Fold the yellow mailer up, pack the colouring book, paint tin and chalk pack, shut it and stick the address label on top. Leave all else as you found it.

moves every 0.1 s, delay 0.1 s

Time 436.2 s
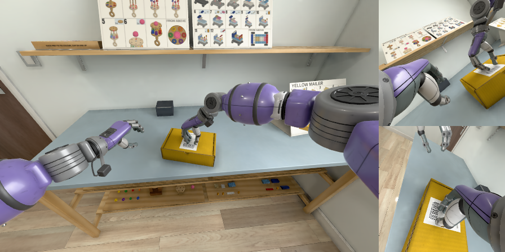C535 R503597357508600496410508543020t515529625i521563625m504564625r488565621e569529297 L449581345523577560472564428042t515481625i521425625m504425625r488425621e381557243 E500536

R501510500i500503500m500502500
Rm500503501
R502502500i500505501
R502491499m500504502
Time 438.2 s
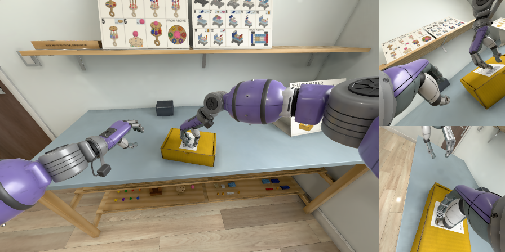C535 R502594351508600496410509543022t515529625i521566626m504566626r488565621e572525296 L449580345523577560472564428042t515481625i521425625m504425625r488425621e381557243 E500536

hold
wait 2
L500499498
hold
hold
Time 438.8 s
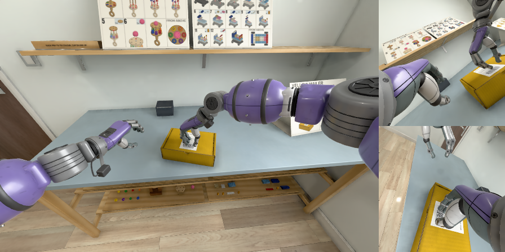C535 R502594351508600496410509543021t515529625i521565626m504565625r488565621e572525295 L449580345523577560472564428042t515481625i521425625m504425625r488425621e381557243 E500536

hold
R505485498500501501500t500499500i500501500m500501500r500501500
R511471496501502501500t500498500i500502500r500502500e516482492
R521473492501503502500t500497500i500503500m500503500r500503500e524481487
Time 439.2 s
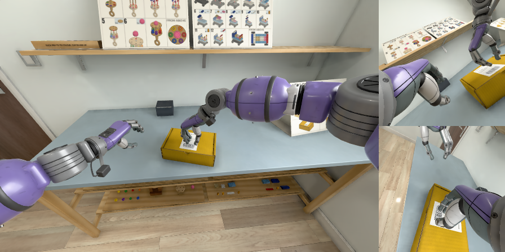C536 R503589350507600497410508544022t515528625i521565626m504566625r488566621e574524295 L449580345523577560472564428042t515481625i521425625m504425625r488425621e381557243 E500536

R529484489501504502500t501499500i500501500m500501500r500501500e531485483
R534490488501505503500t501496500i500504500m500504500r500504500
R537490488502506503500t500499500i500501500m500501500r500501500
R538494486501506503500t500495500i500505500m500505500r500505500
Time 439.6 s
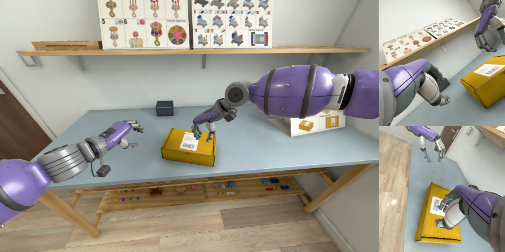C535 R516582346503600499413503550029t515525625i521569626m504569625r488569621e587517288 L449580345524577560472564428042t515481625i521425625m504425625r488425621e381557243 E500536

R537493486501506503500t500499500i500501500m500501500r500501500
R537492487502506503500t500494500i500506500m500506500r500506500e531498472
R537493487502506503500t500499500i500501500m500501500r500501500e530500470
R537493487501505503500t500494500i500506500m500506500r500506500e528502469
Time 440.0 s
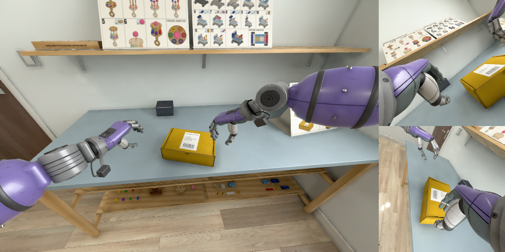C535 R533579340498600502419497558037t515521625i521573626m504573626r488574621e602516276 L449580345524577560472564428042t515481625i521425625m504425625r488425621e381557243 E500536

R537492487501505503500t500499500i500501500m500501500r500501500
R537493486501506502500t500494500i500506500m500506500r500506500
R534494488502505502500t500495500
R521496493501503502500
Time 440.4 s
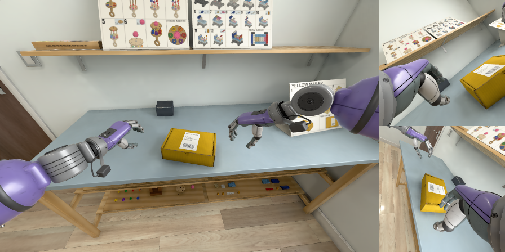C535 R549576334494600505424492565046t515517625i521578626m504578626r488578621e614519261 L449580345524577560472564428042t515481625i521425625m504425625r488425621e381557243 E500536

R507498497
R500500500
hold
hold
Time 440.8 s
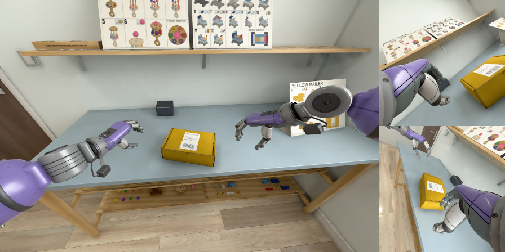C535 R552575333493600506425491566051t515514625i521580626m504580626r488580621e618521256 L449581345523577560472564428042t515481625i521425625m504425625r488425621e381557243 E500536

hold
hold
hold
hold
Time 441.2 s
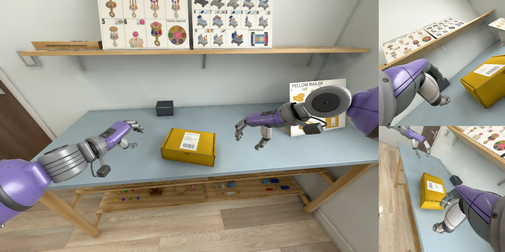C535 R552575333493600506425491566051t515514625i521580626m504580626r488580621e617521256 L449580345523577560472564428042t515481625i521425625m504425625r488425621e381557243 E500536

hold
hold
hold
hold
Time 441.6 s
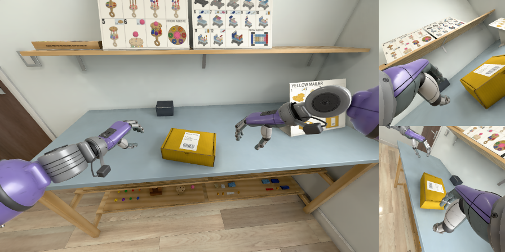C535 R552575333493600506425491566051t515514625i521580626m504580626r488580621e617521256 L449580345523577560472564428042t515481625i521425625m504425625r488425621e381557243 E500536

done
